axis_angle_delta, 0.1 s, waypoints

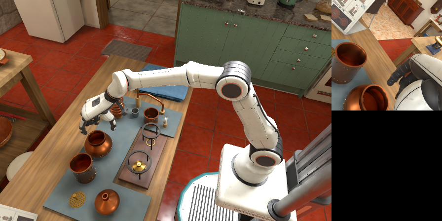R 774 59 166, 1 0 -100, 86 50 1, 71, tips 21 3 176, 21 129 178, 9 62 105, -14 57 94, -30 55 85. Base. Camera 376 557 998, 12 -65 -75, -96 -27 7

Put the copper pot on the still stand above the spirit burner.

position: 1.2 1.6 0.0; rotation: 0.16 -0.34 0.93 0.9; thumb: 0.0 0.1 0.0; index: 0.0 0.0 0.0; middle: 0.0 0.0 0.0; ring: 0.0 0.0 -0.1; little: 0.0 0.0 0.0
base: 0.0 0.0 0.0
